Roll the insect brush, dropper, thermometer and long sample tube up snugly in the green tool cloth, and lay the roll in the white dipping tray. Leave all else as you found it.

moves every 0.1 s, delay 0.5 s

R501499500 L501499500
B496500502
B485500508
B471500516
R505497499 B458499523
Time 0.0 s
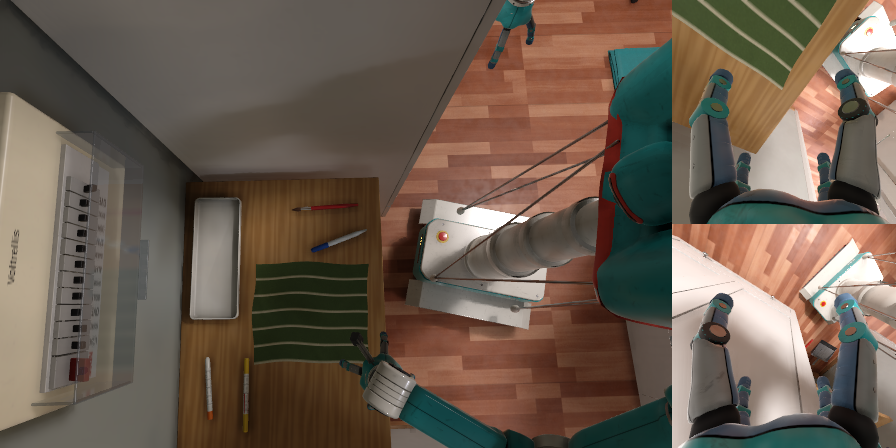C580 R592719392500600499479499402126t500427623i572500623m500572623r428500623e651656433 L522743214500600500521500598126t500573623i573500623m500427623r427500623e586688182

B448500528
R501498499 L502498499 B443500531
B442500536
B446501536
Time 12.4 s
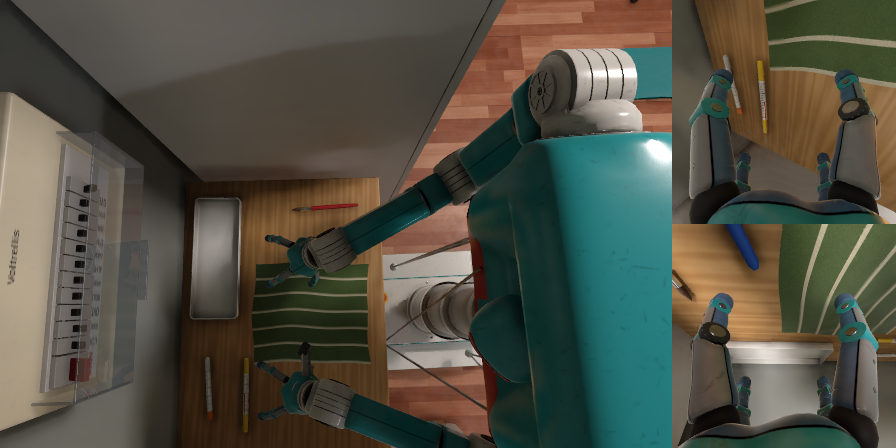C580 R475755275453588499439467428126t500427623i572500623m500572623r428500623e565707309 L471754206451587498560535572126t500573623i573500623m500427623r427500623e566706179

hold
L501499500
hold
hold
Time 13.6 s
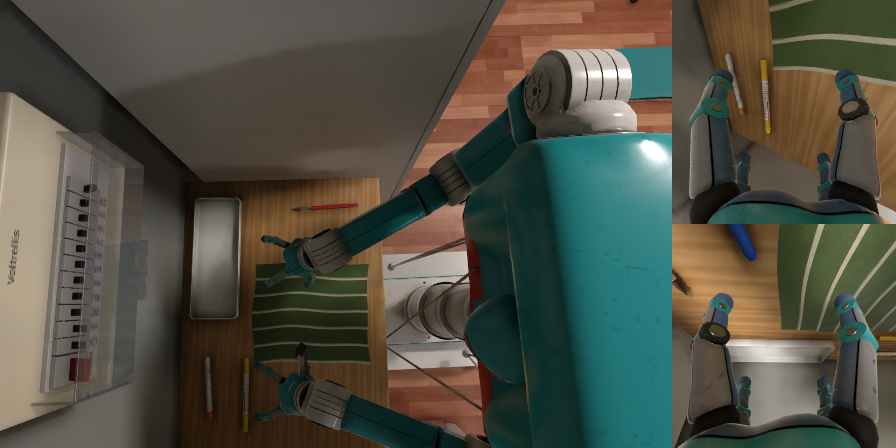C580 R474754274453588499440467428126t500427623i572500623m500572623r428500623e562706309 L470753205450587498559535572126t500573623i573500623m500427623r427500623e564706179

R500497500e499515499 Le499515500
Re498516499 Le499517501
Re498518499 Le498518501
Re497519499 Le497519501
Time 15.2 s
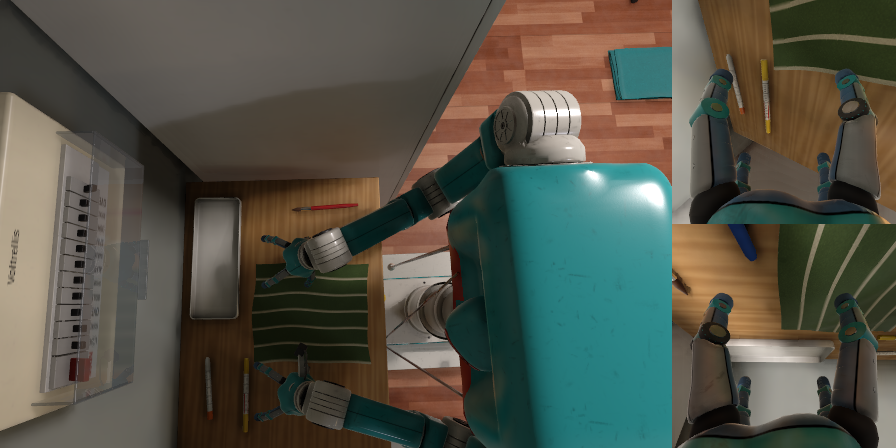C580 R474754274453588499440467428126t500427623i572500623m500572623r428500623e558732308 L470753205450587498559535572126t500573623i573500623m500427623r427500623e560732180

R500499500e495510498 L500499500e495510502
Re496508498 Le496508501
R501499500e497507499 L501499500e497507501
R501499500e498505499 L501499500e498505501
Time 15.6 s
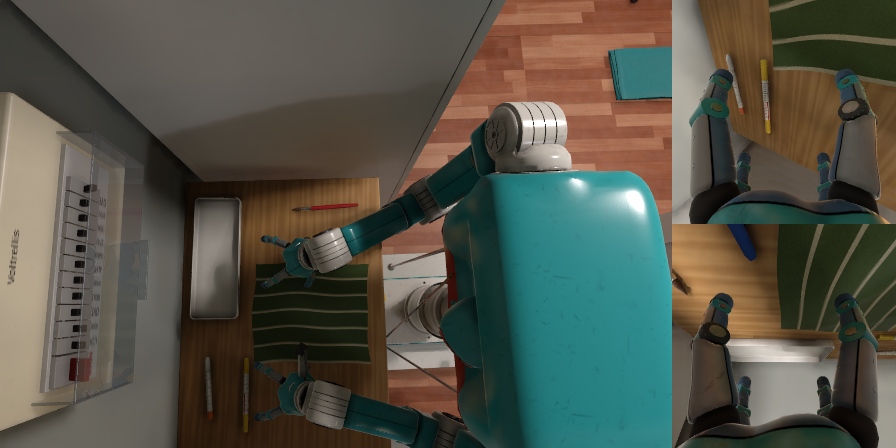C580 R474754274453588499440466428126t500427623i572500623m500572623r428500623e554740306 L470753205450587498559535572126t500573623i573500623m500427623r427500623e557740181

hold
hold
R500498503t500501500i499500500m500499500r501500500 L499499500500501500500t500499500i499500500m500501500r501500500
R496497520500501498500t500509500i491500500m500491500r509500500 L493500499498506499500t500491500i491500500m500509500r509500500
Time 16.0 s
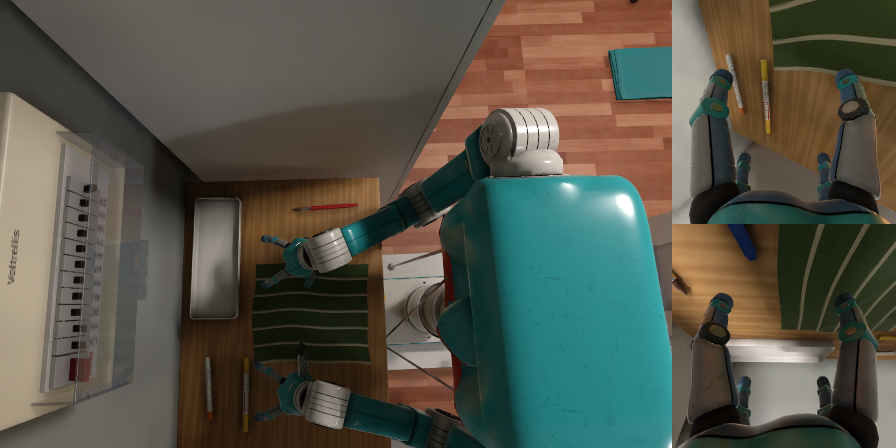C580 R474754274453588499440467428126t500427623i572500623m500572623r428500623e552745305 L470753205450587498559535572126t500573623i573500623m500427623r427500623e554744182

R492495539500502497500t500512500i488500500m500488500r512500500 L484501498495512499500t500488500i488500500m500512500r512500500
R489494549500502497500t500511500i489500500m500489500r511500500 L474501497492519498500t500489500i489500500m500511500r511500500
R490495546500502497500t500508499i490500499m500490499r510500499 L469501497490524497500t500492500i489500500m500511500r511500500
R494497528500502498500t500506500i489500500m500489500r511500500 L467501496490526497500t500494500i489500500m500511500r511500500
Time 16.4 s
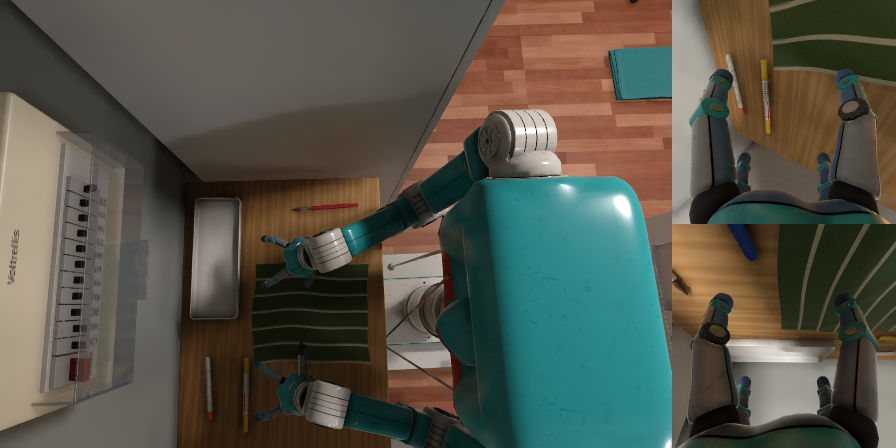C580 R474754274453588499440467428126t500427623i572500623m500572623r428500623e551746305 L470753205450587498559535572126t500573623i573500623m500427623r427500623e554746182

R499498510t500505500i489500500m500489500r511500500 L466501496490526498500t500495500i489500500m500511500r511500500
R501498501500500500500t500505500i488500500m500488500r512500500 L467501495490526498500t500495500i489500500m500511500r511500500
Rt500507500i489500500m500489500r511500500 L467502496490526497500t500494500i489500500m500511500r511500500
Rt500508500i489500500m500489500r511500500 L467502496490527497500t500492500i489500500m500511500r511500500
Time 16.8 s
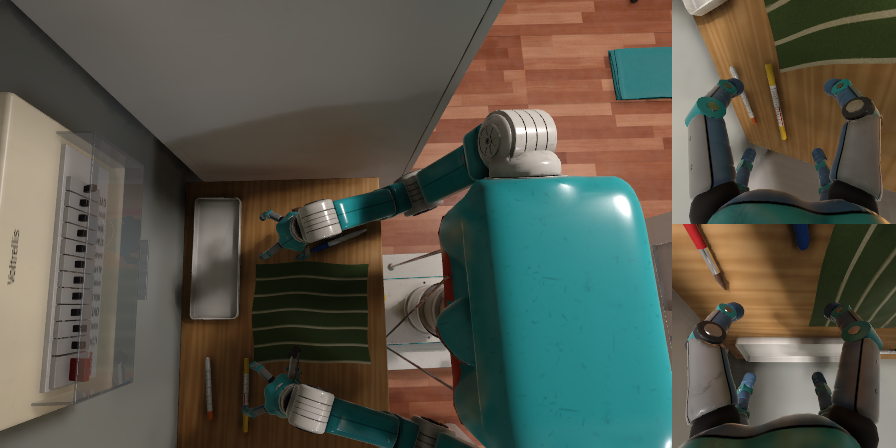C580 R470753291456590500436469429107t500440623i560500624m500560624r440500624e549746311 L461754204452588501574539554107t500560623i560500623m500440623r440500623e547743178

Rt500509500i488500500m500488500r512500500 L467502496490526498500t500491500i488500500m500512500r512500500
Rt500508500i488500500m500488500r512500500 L467502496490526498500t500491500i488500500m500512500r512500500
Rt500509500i494500500m500494500r506500500 L466501496490527497500t500491500i494500500m500506500r506500500
Rt500512500i494500500m500495500r505500500 L467501497490526497500t500488500i494500500m500506500r506500500
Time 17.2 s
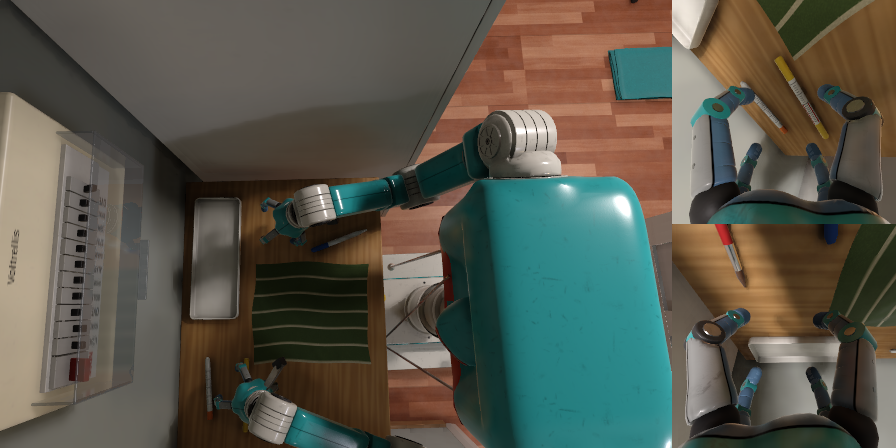C580 R470753295457591500435469430086t500447623i547500623m500547623r453500623e548746315 L447756203457590505590542515087t500553624i547500624m500453624r453500624e533735171

Ri499500500m500499500r501500500 L469501497490525498500t500493499i498500499m500502499r502500499
Rt500507498i486500496m500486496r514500496 L475501498492521498500t500493498i485500496m500515496r515500496
Rt500503500i499500500m500498500r502500500 L481501499494515499500t500497500i498500500m500502500r502500500
Rt500508498i490500497m500490497r510500497 L489500499496509499500t500493498i491500497m500509497r509500497
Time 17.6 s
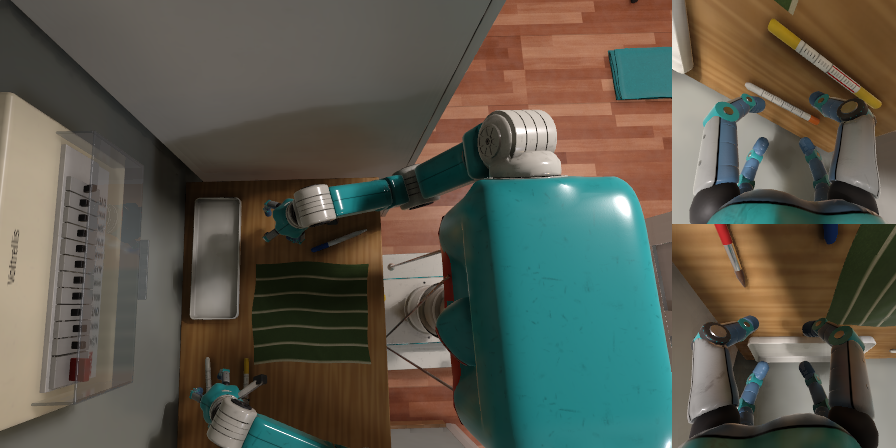C580 R469753295457590500435469430063t500457623i534500623m500534624r466500624e548746315 L432757202463593507589537473063t500543624i534500624m500466624r466500624e519723169

Rt500502500i505500501m500505501r495500501 L496499499498504500500t500483494i481500491m500519491r519500491
Rt500500501 L500499499499501500500t500499501i505500501m500495501r495500501
hold
hold
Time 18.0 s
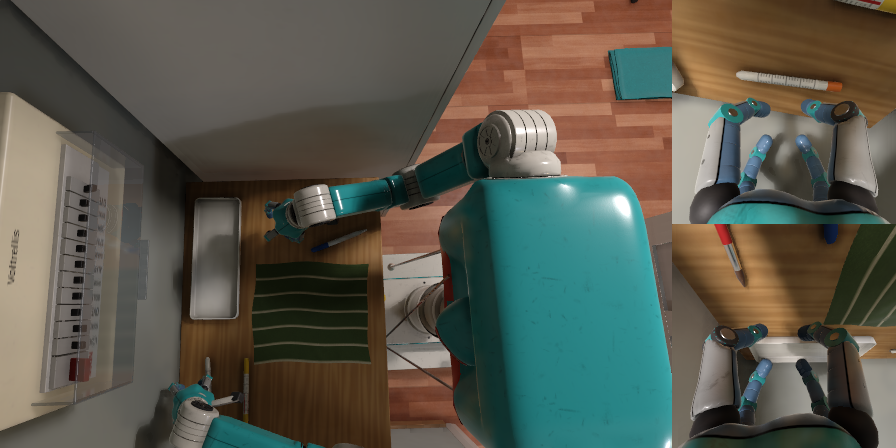C580 R469753295457590500435469430044t500468622i526500622m500526622r474500622e548746315 L419759202469595506575529441045t500533622i526500622m500474622r474500622e507705176

L503500500
L512510501t500501500
L521521501501499500500
L521525501501498500500
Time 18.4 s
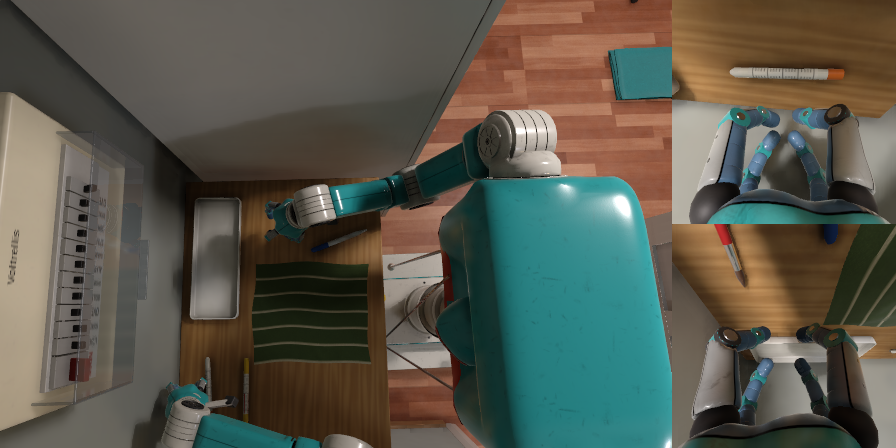C580 R469753295457591500435470430044t500471623i528500622m500528622r472500622e548746315 L417759202469595505572527436030t500524621i519500620m500481620r481500620e503696182

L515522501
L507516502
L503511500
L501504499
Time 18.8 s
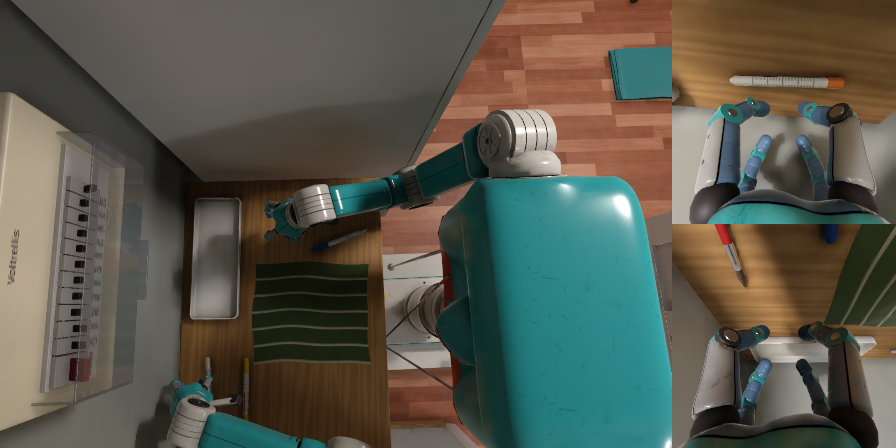C580 R469753295458591500435469430046t500470624i530500623m500530623r470500623e548745315 L420763202469595505572527436046t500529623i530500623m500470623r470500623e505701180

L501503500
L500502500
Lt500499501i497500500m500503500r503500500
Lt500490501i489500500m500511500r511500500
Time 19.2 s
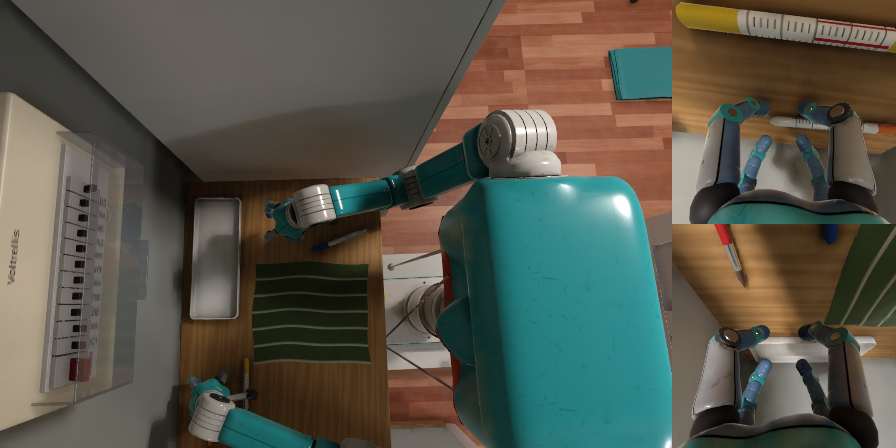C580 R469753295458591500435469430046t500470624i530500623m500530623r470500623e548746315 L425772202469595505573527437045t500529623i530500623m500470623r470500623e510711176

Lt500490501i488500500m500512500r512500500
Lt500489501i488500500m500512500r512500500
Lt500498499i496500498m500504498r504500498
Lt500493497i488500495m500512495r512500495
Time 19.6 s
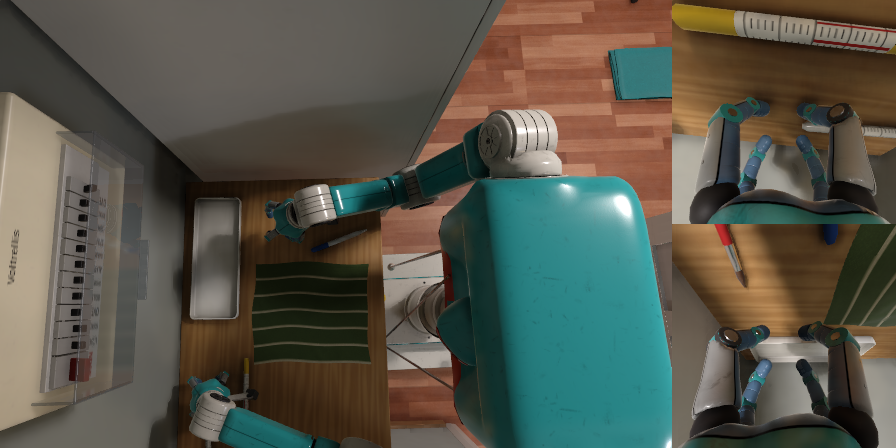C580 R470753295457590500435469430046t500470624i530500623m500530623r470500623e548745315 L425772202469595505573527437044t500528622i530500623m500470623r470500623e510711177

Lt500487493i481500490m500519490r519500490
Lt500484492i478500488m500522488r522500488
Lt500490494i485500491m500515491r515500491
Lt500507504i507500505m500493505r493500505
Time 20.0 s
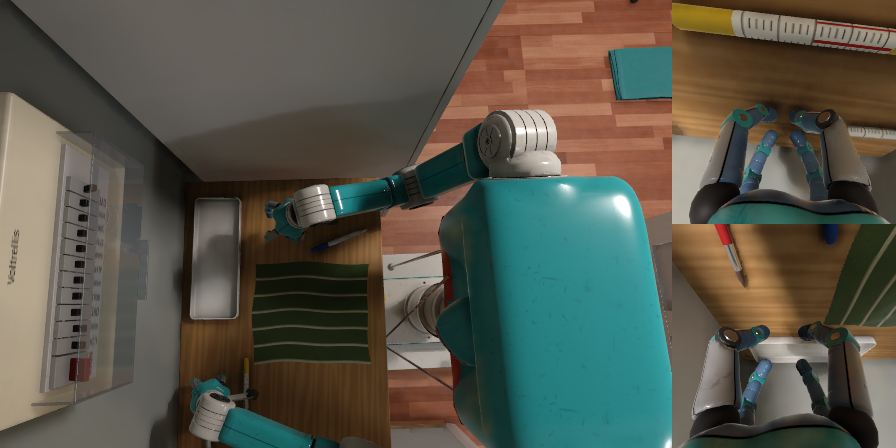C580 R470753295458591500435469430046t500470624i530500623m500530623r470500623e548746315 L425773202470595505573527437020t500515623i518500623m500482623r482500623e510711177

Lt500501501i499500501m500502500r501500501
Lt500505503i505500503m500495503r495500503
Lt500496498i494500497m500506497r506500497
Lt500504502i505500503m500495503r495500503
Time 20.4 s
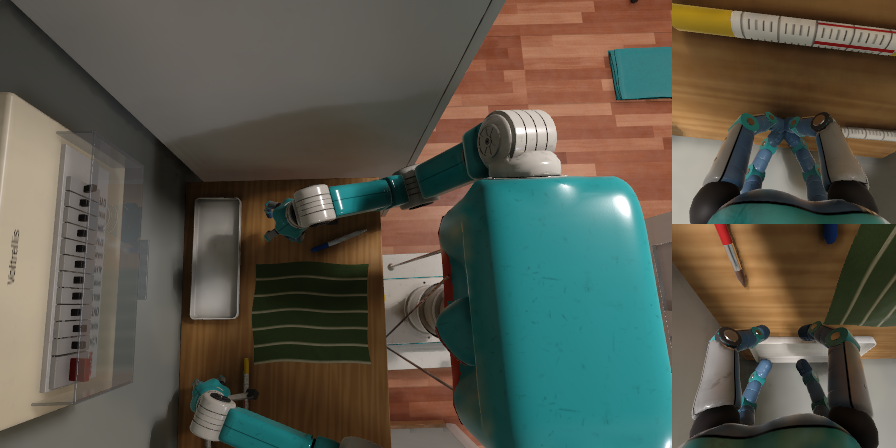C580 R469753295457591500435469430046t500470624i530500623m500530623r470500623e548746315 L425773202469595505573527437000t500507619i506500618m500493618r494500618e510711177

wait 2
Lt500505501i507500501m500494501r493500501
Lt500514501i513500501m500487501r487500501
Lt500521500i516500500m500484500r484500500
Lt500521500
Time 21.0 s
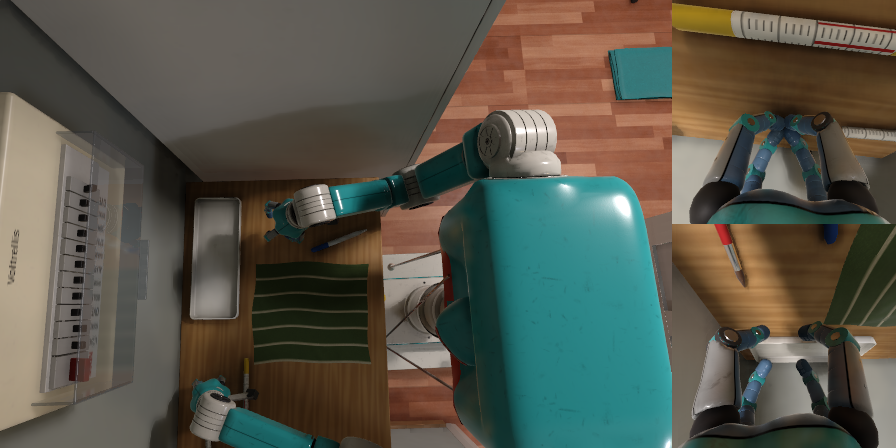C580 R469753295457591500435469430046t500470624i530500623m500530623r470500623e548746315 L425773202469595505573527437005t500510621i508500620m500491620r492500620e510711177

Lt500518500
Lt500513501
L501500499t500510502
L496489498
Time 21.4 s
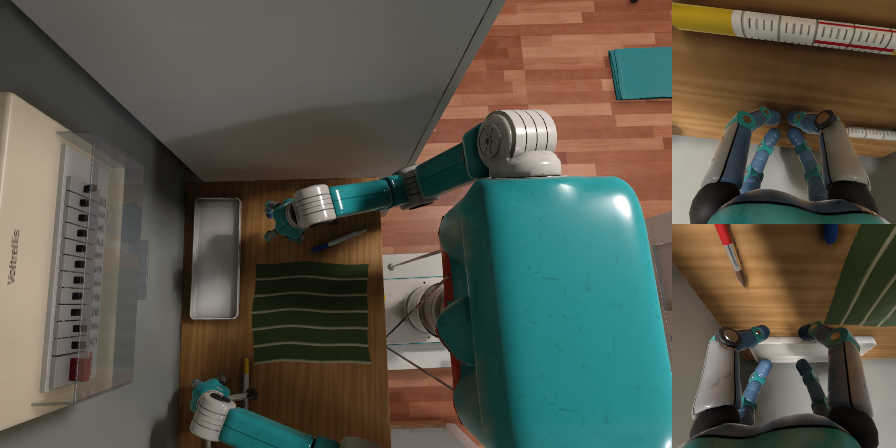C580 R469753295457591500435469430046t500470624i530500623m500530623r470500623e548745315 L425773202469595505573527437020t500516622i517500623m500483623r483500623e510711177

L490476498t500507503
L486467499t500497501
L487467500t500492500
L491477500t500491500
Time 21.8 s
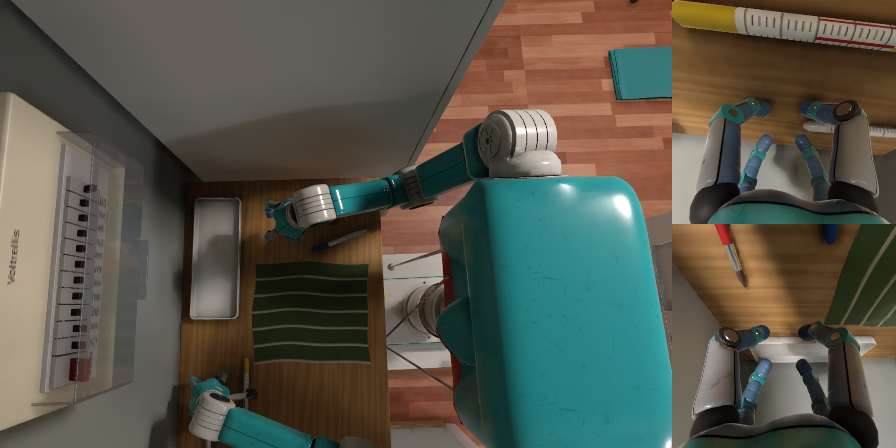C580 R470753295457590500435469430046t500470624i530500623m500530623r470500623e548745315 L425772202469595505573527437048t500532621i529500623m500471623r471500623e510711177

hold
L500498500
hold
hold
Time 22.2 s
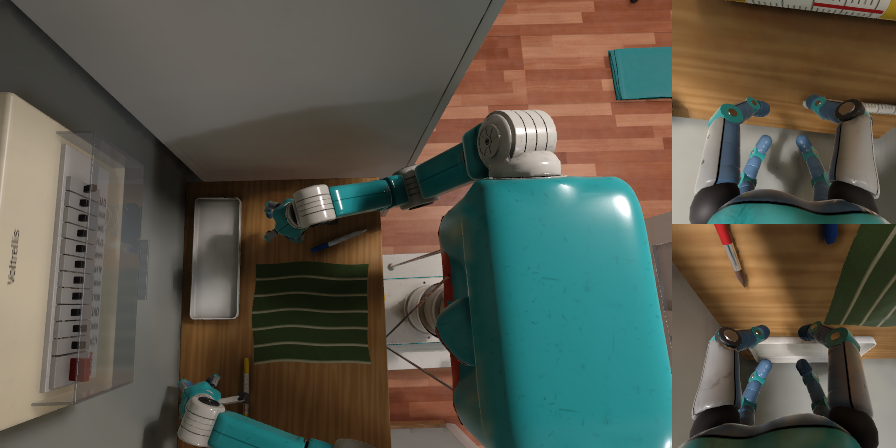C580 R469753295458591500435469430046t500470624i530500623m500530623r470500623e548746315 L421764202469595505573527437055t500539623i529500623m500470623r471500623e507705178

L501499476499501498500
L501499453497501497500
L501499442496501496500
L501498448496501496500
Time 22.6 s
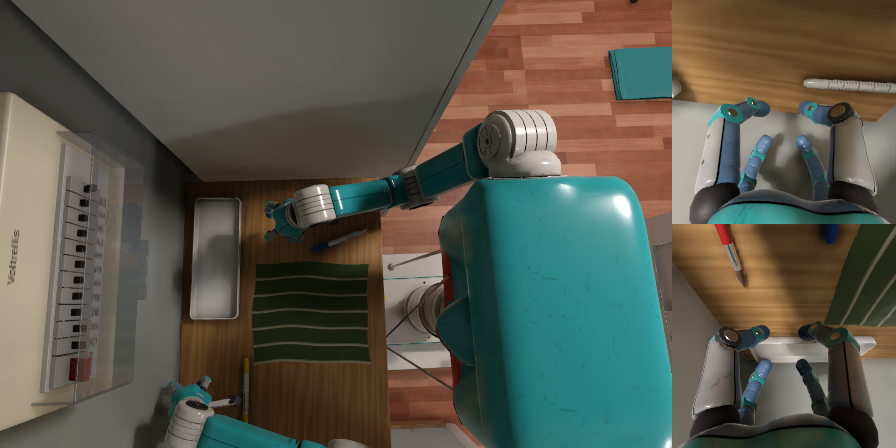C580 R469753295457591500435469430046t500470624i530500623m500530623r470500623e548746315 L419759202469595505573527437047t500530623i529500623m500470623r471500623e505701179

L501497468
hold
hold
hold
